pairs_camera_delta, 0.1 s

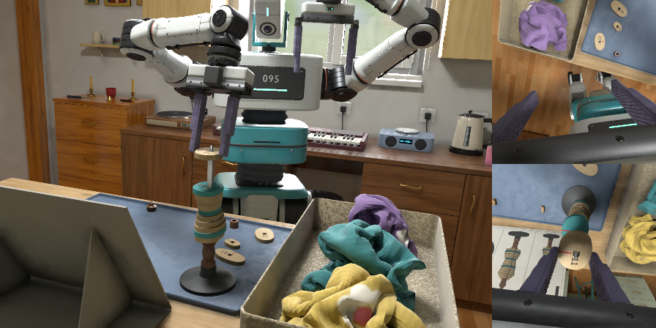R -75 -31 935, -16 99 -4, 93 13 -35, 55. L 204 -251 1229, -4 97 25, -100 -2 -8, 128. Base. Camera 514, 4 -97 -25

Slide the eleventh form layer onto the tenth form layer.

R: position x=+0 y=+3 z=+1 grip=-10 | L: position x=+0 y=+0 z=+0 | base forward=+0 left=+0 turn_left=+0.0
